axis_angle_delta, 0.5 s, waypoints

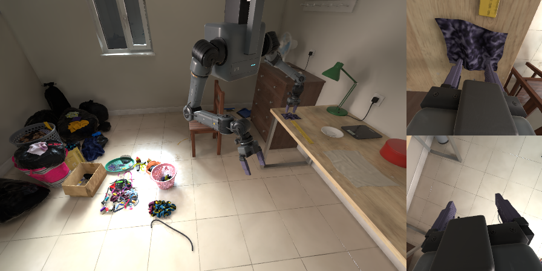R 445 -249 983, 57 0 -82, 0 -100 0, 94. L 110 657 843, 1 0 -100, -60 -80 0, 54. Base. Camera 764 -789 1607, -65 47 -60, 59 81 0

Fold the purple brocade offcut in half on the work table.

right position: 0.0 0.0 0.0
left position: 0.0 0.0 -2.7; rotation: 0.92 -0.25 0.31 0.1
base: 0.0 0.0 0.0
